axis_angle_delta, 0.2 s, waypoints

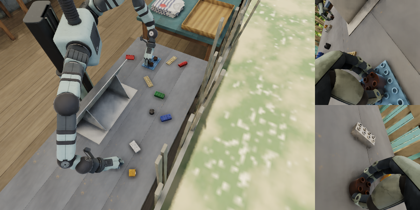R 233 -646 20, 0 0 -100, 97 25 0, 24, tips 13 21 104, 20 58 105, 5 58 105, -8 34 51. L 415 65 23, 0 0 -100, 32 95 0, 24, tips 12 -20 104, 20 -57 105, 5 -56 104, -8 -35 47. Base. Camera 433 -856 945, 3 52 -86, 100 -5 1

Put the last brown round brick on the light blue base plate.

right position: 0.1 0.0 0.1; rotation: -0.09 1.00 0.04 0.1; gripper: 1.0; thumb: 0.2 2.3 -0.8; index: -0.2 -1.3 -0.4; middle: 0.0 -1.3 -0.5; ring: 0.0 0.0 -0.3
left position: 0.0 0.0 -0.8; rotation: 0.56 0.81 0.18 0.2; gripper: 1.0; thumb: 0.2 -2.0 -0.6; index: -0.1 0.9 -0.3; middle: 0.0 0.8 -0.3; ring: 0.0 -0.1 0.0
base: 0.0 0.0 0.0
